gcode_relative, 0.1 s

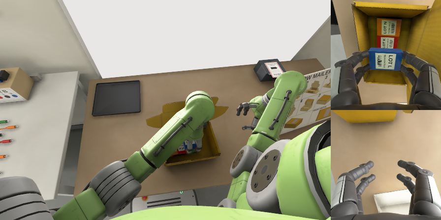R 370 -413 849, 0 17 -99, 100 1 0, 53, tips 18 -34 147, 18 35 146, -18 35 146, -18 -35 147. L 315 -141 854, -4 0 -100, 100 5 -4, 68, tips 19 41 146, 18 -43 146, -18 -44 146, -18 40 146. Base. Camera 98 -11 1508, 49 -7 -87, -13 -99 0

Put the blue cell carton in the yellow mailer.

T1 G91 G1 X0.0 Y0.0 Z0.0 A0.0 B0.0 C0.0 S52.8
T2 G91 G1 X1.5 Y-17.0 Z-1.7 A0.0 B0.0 C0.0 S53.4
